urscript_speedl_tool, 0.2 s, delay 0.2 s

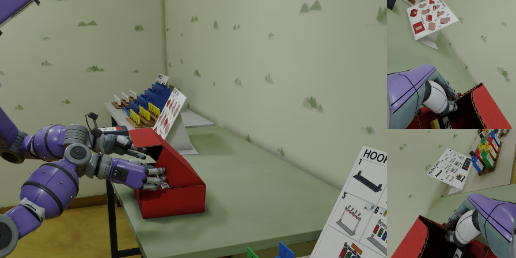R -104 374 1201, 67 24 70, 67 21 -71, 4, tips 13 36 124, 21 53 125, 4 58 126, -12 51 120. L -166 374 1440, 92 24 -30, -25 -22 -94, 4, tips 12 -37 125, 22 -55 127, 4 -57 126, -12 -46 121. Base. Camera 1305, -1 21 98, 100 3 0

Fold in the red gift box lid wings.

speedl(in_tool([0.000, 0.000, 0.000, 0.00, 0.00, 0.00]), a=5) # right
rq_move(235) # right
set_thumb([-0.005, -0.014, 0.003]) # right
set_index([0.000, 0.013, 0.002]) # right
set_middle([-0.001, 0.018, 0.003]) # right
set_ring([0.000, 0.014, 0.000]) # right
speedl(in_tool([0.000, 0.000, 0.000, 0.00, 0.00, 0.00]), a=5) # left
rq_move(255) # left
set_thumb([0.000, 0.000, 0.000]) # left
set_index([0.000, 0.000, 0.000]) # left
set_middle([0.000, 0.000, 0.000]) # left
set_ring([0.000, 0.000, 0.000]) # left
set_base([0.000, 0.000, 0.00])
